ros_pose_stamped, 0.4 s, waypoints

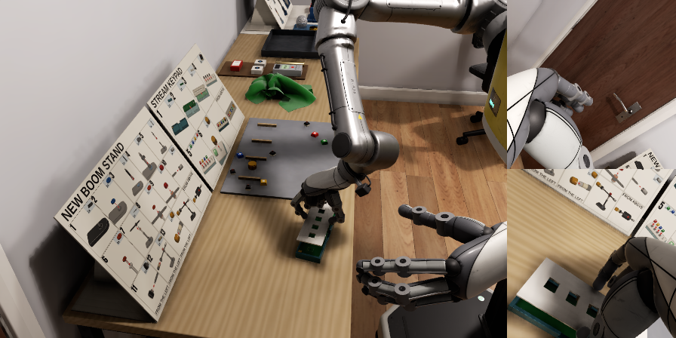R 502 68 61, 0 2 -100, 96 -28 -1, 31, tips 14 18 124, 17 82 124, 7 48 68, -11 47 61. L 439 467 387, 84 -51 -20, -50 -86 10, 104, tips 9 10 133, 25 -112 135, 6 -113 135, -11 -113 131. Base. Camera 557 898 794, 9 -81 -58, -100 -8 -3
right_pose: {position: {x: 0.5018, y: 0.0680, z: 0.0610}, orientation: {x: -0.800, y: -0.600, z: -0.004, w: 0.007}}
right_gripper: {position: 0.0313}
right_thumb: {thumb_x: 0.0141, thumb_y: 0.0176, thumb_z: 0.1240}
right_index: {index_x: 0.0169, index_y: 0.0819, index_z: 0.1239}
right_middle: {middle_x: 0.0067, middle_y: 0.0482, middle_z: 0.0681}
right_ring: {ring_x: -0.0108, ring_y: 0.0465, ring_z: 0.0608}
left_pose: {position: {x: 0.4390, y: 0.4670, z: 0.3872}, orientation: {x: 0.756, y: -0.169, z: 0.600, w: 0.202}}
left_gripper: {position: 0.1037}
left_thumb: {thumb_x: 0.0088, thumb_y: 0.0099, thumb_z: 0.1331}
left_index: {index_x: 0.0249, index_y: -0.1125, index_z: 0.1348}
left_middle: {middle_x: 0.0065, middle_y: -0.1125, middle_z: 0.1353}
left_ring: {ring_x: -0.0114, ring_y: -0.1132, ring_z: 0.1313}
base: {forward: 0.0000, left: 0.0000, turn_left: 0.000}

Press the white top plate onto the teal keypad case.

right_pose: {position: {x: 0.5022, y: 0.0692, z: 0.0530}, orientation: {x: -0.799, y: -0.602, z: -0.007, w: 0.008}}
right_gripper: {position: 0.0162}
right_thumb: {thumb_x: 0.0150, thumb_y: 0.0256, thumb_z: 0.1221}
right_index: {index_x: 0.0179, index_y: 0.0739, index_z: 0.1219}
right_middle: {middle_x: 0.0071, middle_y: 0.0483, middle_z: 0.0684}
right_ring: {ring_x: -0.0108, ring_y: 0.0465, ring_z: 0.0598}
left_pose: {position: {x: 0.4389, y: 0.4664, z: 0.3874}, orientation: {x: 0.755, y: -0.169, z: 0.600, w: 0.202}}
base: {forward: -0.0001, left: 0.0001, turn_left: 0.000}
